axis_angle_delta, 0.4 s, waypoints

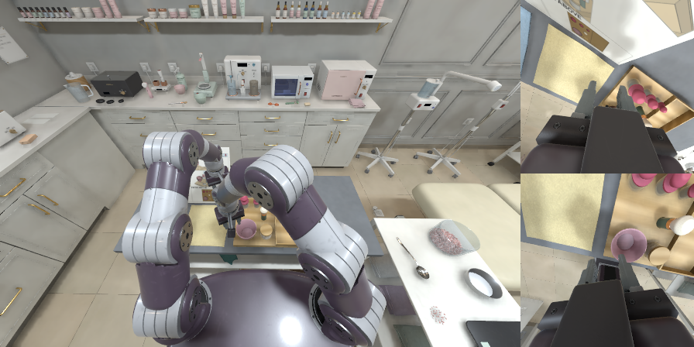R 336 114 156, 7 4 -100, 39 -92 -1, 40. L 499 181 154, -1 0 -100, 38 -93 0, 40. Base. Head 0 48. Camera 22 1 803, 67 0 -75, 0 -100 0

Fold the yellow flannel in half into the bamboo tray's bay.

right position: 0.0 -0.2 0.0; rotation: 0.99 0.16 0.01 0.1
left position: 0.0 -0.2 0.0; rotation: 0.97 0.22 -0.07 0.1
base: -1.2 3.8 -3.2
